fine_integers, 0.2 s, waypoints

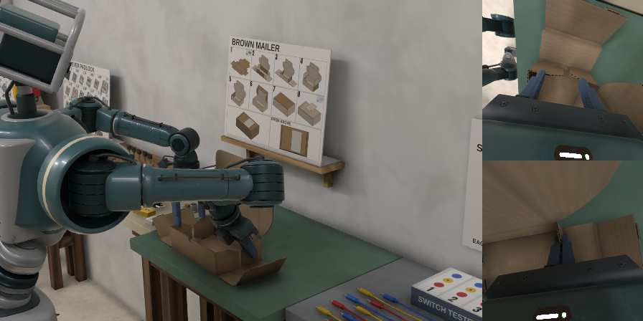R 512 -103 36, 52 -1 -85, -1 -100 0, 2. L 476 109 75, 2 0 -100, 100 -1 2, 66. Base. Camera -481 -1338 768, 59 75 -30, 78 -62 -2
51174,-10314,3634,30176,-159,8542,226,47594,10862,7499,22159,22010,250,6570,0,0,0

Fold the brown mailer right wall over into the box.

51196,-10275,3660,30178,-141,8611,0,47640,10847,6354,22339,22010,-14,6606,-17,1,1
